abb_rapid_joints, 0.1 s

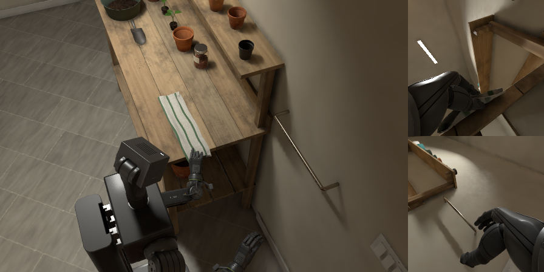R joints -27 37 -6 131 -2 7 18, 418 -161 148, 84 34 -42, 28 39 87, 60, tips 12 3 104, 17 76 105, 3 76 105, -11 76 102, -23 74 92. L joints -12 1 -1 88 -115 -72 112, 408 386 8, 41 86 -31, -14 -27 -95, 0, tips 13 -33 106, 19 -42 106, 2 -40 106, -10 -39 103, -23 -75 92. Torso joints 817. Camera 22 -661 1623, 22 56 -80, 93 -36 0
T_ROB_R: MoveAbsJ [-27.3,36.6,-6.3,131.0,-2.3,7.2,17.5], vmax, fine, tool0;
T_ROB_R: g_MoveTo 59.8;
T_ROB_R: Set_thumb [12.3,3.4,104.3];
T_ROB_R: Set_index [17.2,76.0,104.9];
T_ROB_R: Set_middle [3.5,75.6,105.5];
T_ROB_R: Set_ring [-10.6,76.1,102.3];
T_ROB_R: Set_little [-22.8,74.2,91.9];
T_ROB_L: MoveAbsJ [-11.8,1.2,-0.6,87.5,-114.9,-71.7,112.5], vmax, fine, tool0;
T_ROB_L: g_MoveTo 0.0;
T_ROB_L: Set_thumb [13.0,-32.6,106.1];
T_ROB_L: Set_index [19.1,-42.0,105.5];
T_ROB_L: Set_middle [1.6,-40.2,106.1];
T_ROB_L: Set_ring [-10.2,-39.0,102.7];
T_ROB_L: Set_little [-23.2,-75.0,91.7];
Set_torso [817.1];

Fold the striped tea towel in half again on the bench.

T_ROB_R: MoveAbsJ [-27.2,36.6,-6.3,131.1,-2.3,7.1,17.5], vmax, fine, tool0;
T_ROB_R: g_MoveTo 59.5;
T_ROB_R: Set_thumb [12.6,3.7,104.6];
T_ROB_R: Set_index [17.2,75.3,105.4];
T_ROB_R: Set_middle [3.6,75.0,105.4];
T_ROB_R: Set_ring [-10.6,75.4,102.3];
T_ROB_R: Set_little [-23.5,76.4,91.2];
T_ROB_L: MoveAbsJ [-11.7,1.1,-0.7,87.2,-114.8,-71.8,112.7], vmax, fine, tool0;
T_ROB_L: g_MoveTo 0.5;
T_ROB_L: Set_thumb [15.0,-60.1,94.2];
T_ROB_L: Set_index [16.0,-28.3,99.4];
T_ROB_L: Set_middle [3.9,-32.0,101.5];
T_ROB_L: Set_ring [-10.0,-38.2,102.3];
T_ROB_L: Set_little [-23.4,-74.8,91.3];
